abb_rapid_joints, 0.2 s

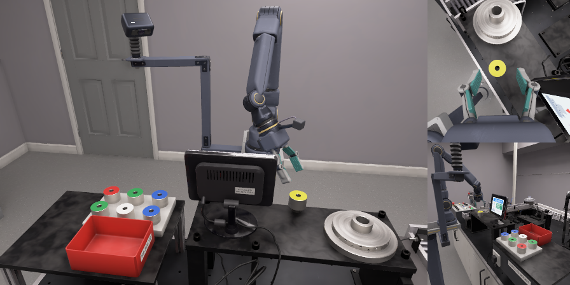R joints -3 -4 -13 142 55 42 69, 401 79 120, 30 52 -80, 86 -51 0, 70. Camera 1149 -33 565, -89 -13 -43, -14 99 -1
MoveAbsJ [-3.3,-4.3,-12.6,141.8,54.7,41.8,69.1], vmax, fine, tool0;
g_MoveTo 70.2;

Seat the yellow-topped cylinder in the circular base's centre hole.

MoveAbsJ [-5.0,0.9,-11.4,141.5,60.5,40.6,61.5], vmax, fine, tool0;
